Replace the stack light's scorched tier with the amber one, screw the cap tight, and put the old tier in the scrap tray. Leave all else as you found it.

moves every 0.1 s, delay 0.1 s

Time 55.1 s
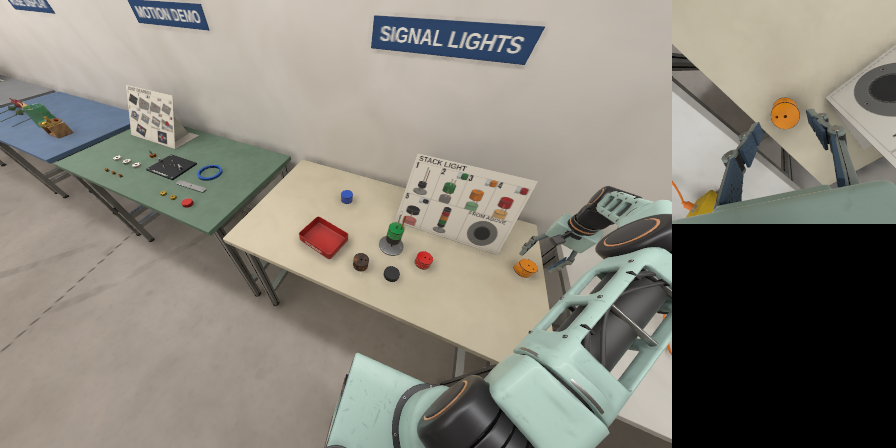C548 R679665355506600505438500578078e615566295

R502521503
R503532505
R504535506
R503529503
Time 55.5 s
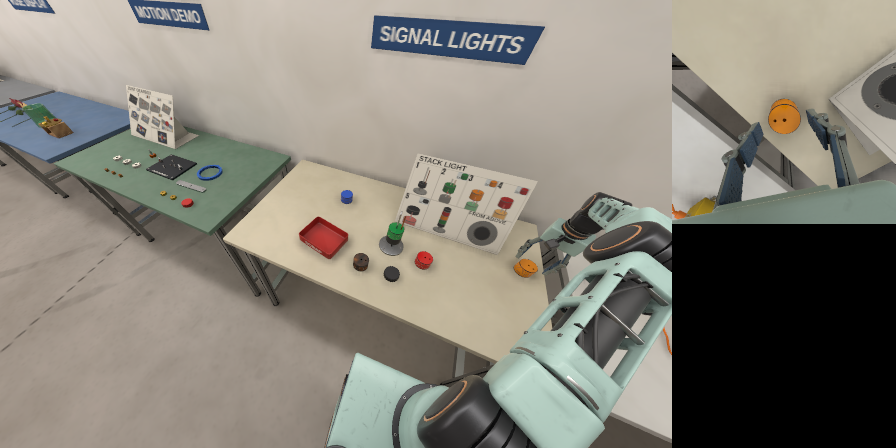C548 R680671356505600505438500578078e616573297

R501520501
R500509500
R500503500
hold
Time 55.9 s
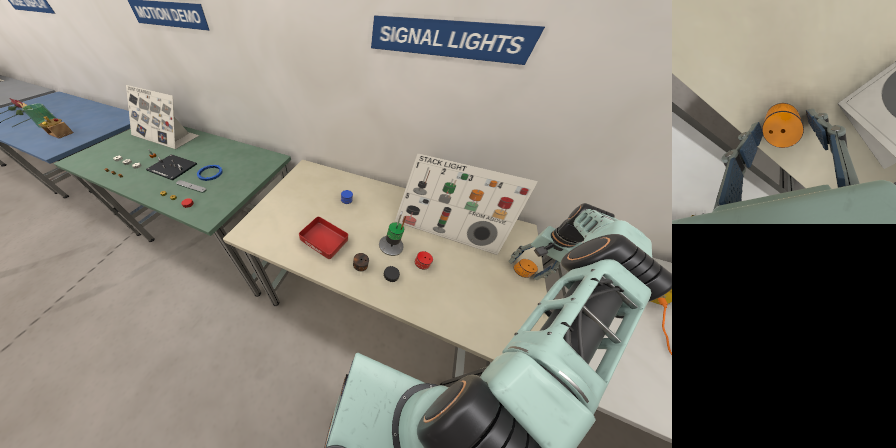C548 R680682357505600505438500578078e616582299

R501500500500499500500
hold
hold
hold
